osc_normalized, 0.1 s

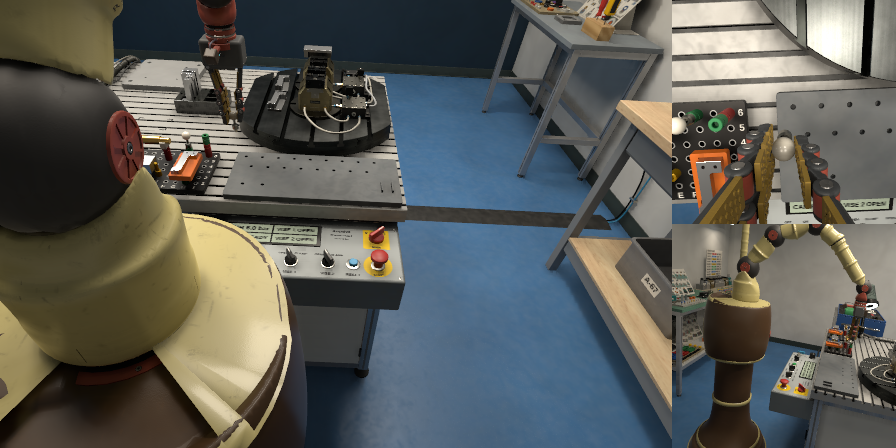R 676 -106 1049, 0 -1 -100, -23 -97 1, 19. Base. Camera -250 -154 1505, 72 -18 -67, -21 -98 4

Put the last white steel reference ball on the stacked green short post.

[0.030, 0.086, 0.000, 0.000, 0.000, 0.000, 0.99, 0.000, 0.000, 0.000]
